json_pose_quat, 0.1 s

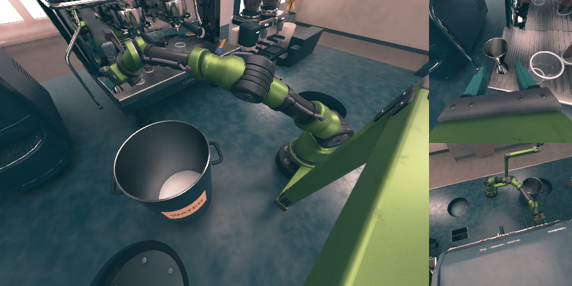R 642 355 250, 78 26 -57, 32 -95 1, 60. Camera 33 449 538, 43 -42 -80, -70 -72 0
{"arm": {"position": [0.642, 0.355, 0.250], "rotation": [0.072, -0.875, -0.145, -0.456], "gripper": 0.060}}

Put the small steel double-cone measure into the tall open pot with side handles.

{"arm": {"position": [0.666, 0.364, 0.240], "rotation": [0.074, -0.873, -0.144, -0.459]}}
